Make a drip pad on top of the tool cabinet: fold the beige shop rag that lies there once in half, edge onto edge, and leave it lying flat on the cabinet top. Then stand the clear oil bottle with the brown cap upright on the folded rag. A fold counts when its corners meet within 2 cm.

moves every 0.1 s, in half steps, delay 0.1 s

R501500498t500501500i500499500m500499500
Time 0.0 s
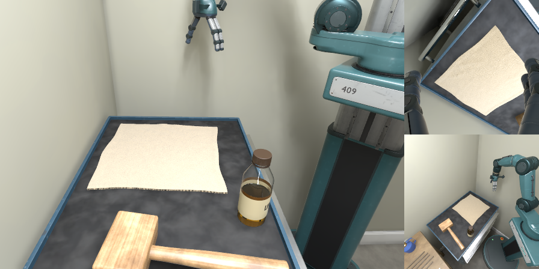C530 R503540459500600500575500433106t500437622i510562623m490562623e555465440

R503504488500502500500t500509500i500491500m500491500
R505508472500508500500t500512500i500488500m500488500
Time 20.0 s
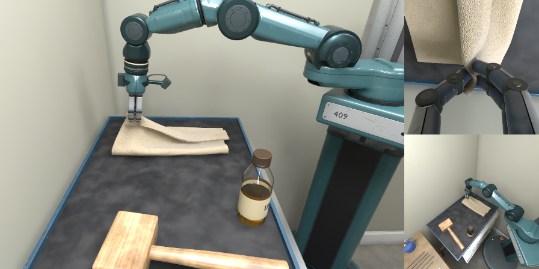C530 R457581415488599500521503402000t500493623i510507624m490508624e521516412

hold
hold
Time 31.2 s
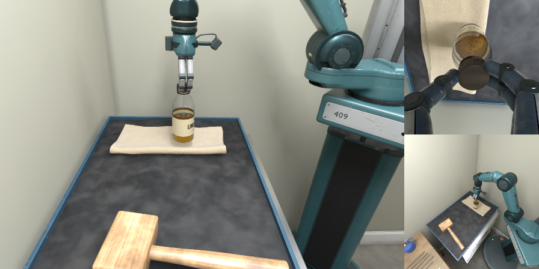C530 R490557415500600500519500402024t500481621i510519623m490520623e544482411

R476520545
R487532526
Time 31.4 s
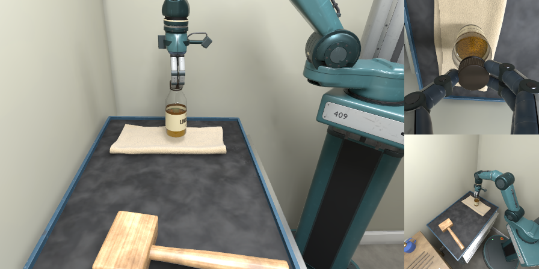C530 R485558423500600500519500402024t500481621i510519623m490520623e540486416

R495530511
R501522502
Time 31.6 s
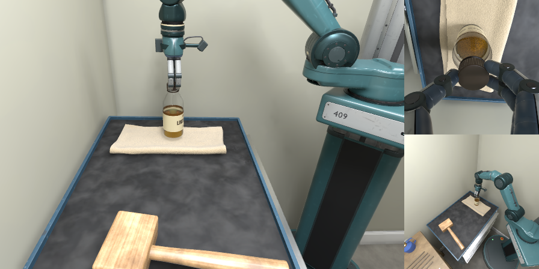C530 R482563427500600500519500402024t500481621i510519623m490520623e537489418

R502510499
hold
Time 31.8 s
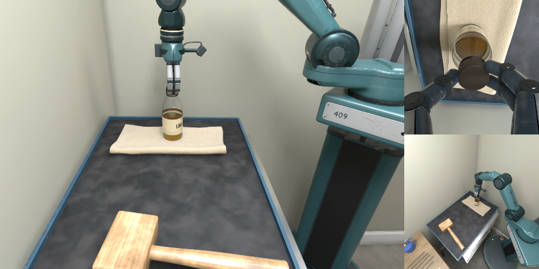C530 R482565427500600500519500402024t500481621i510519622m490520623e537489418

hold
R502498501
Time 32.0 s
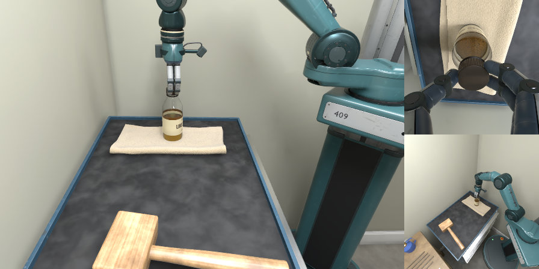C530 R482565427499600500519500402024t500481621i510519622m490520622e537489418

hold
hold
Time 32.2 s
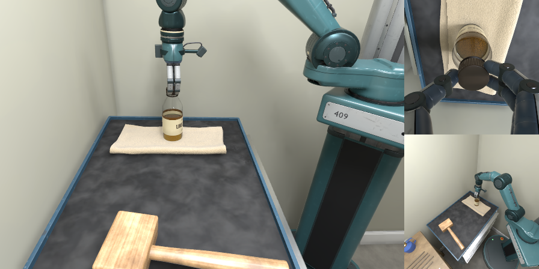C530 R482564427499600500519500402024t500481621i510519622m490520622e537489418

hold
R502500499t500520491i500485495m500483494
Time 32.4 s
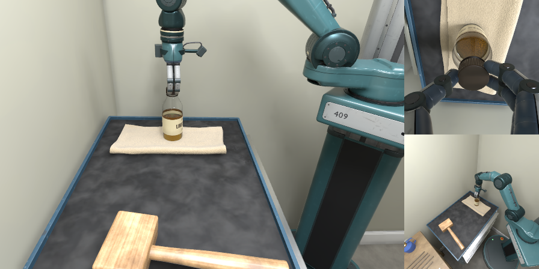C530 R482564427499600500519500402024t500481621i510519622m490520622e537489418

Rt500509497i500493498m500493498
Rt500499500i500501500m500501500
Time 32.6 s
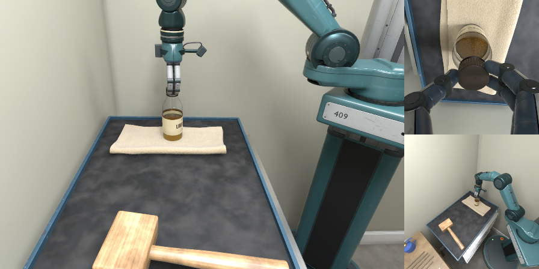C530 R482564427499600500519500402024t500481621i510519622m490520623e537489418

Rt500498500i500502500m500502500
Rt500497500i500503500m500503500
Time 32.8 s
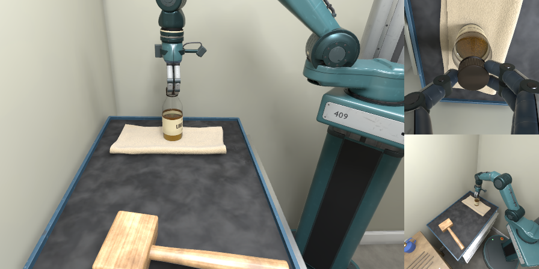C530 R482564427499600500519500402026t500480622i510520623m490521623e537489418

Rt500497500i500504500m500504500
Rt500489500i500510500m500510500
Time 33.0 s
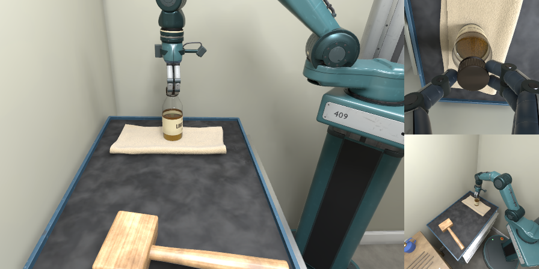C530 R482565427499600500519500402030t500478622i510521623m490522623e537489418

Rm500508500
Rt500493500
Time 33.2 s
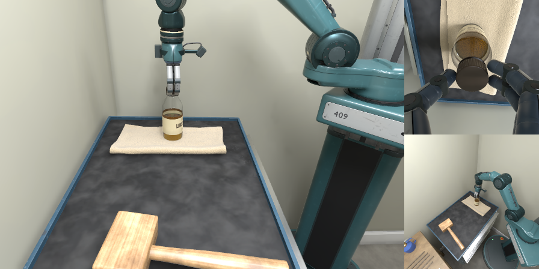C530 R482565427499600500519500402036t500475622i510525623m490526623e537489418

hold
Rt500498500i500503500m500503500
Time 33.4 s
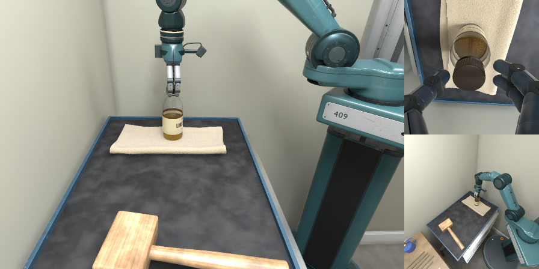C530 R482565427499600500519500402047t500468622i510530623m490531623e537489418

R504488499t500496500i500504500m500504500
R506472500
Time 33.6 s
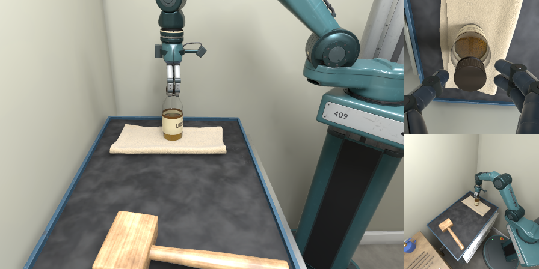C530 R482565427499600500519500402049t500468622i510531623m490531623e537489418

R511456499
R517444498
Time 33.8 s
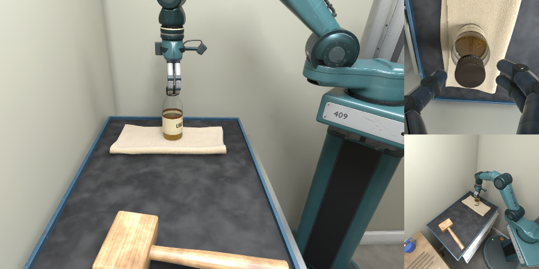C530 R483562427499600500519500402054t500465622i510534623m490534623e538488418

R535442495
R554446491
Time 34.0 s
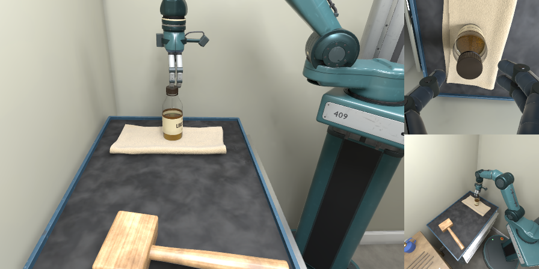C530 R485554426499600500519500402055t500465622i510534623m490535623e543484417

R560456491
R555466494
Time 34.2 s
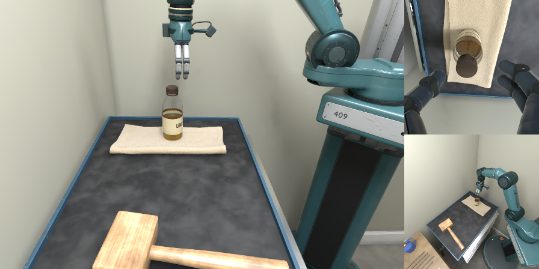C530 R491549425499600500519500402056t500464622i510534623m490535623e549480416

R545474495
R532482496
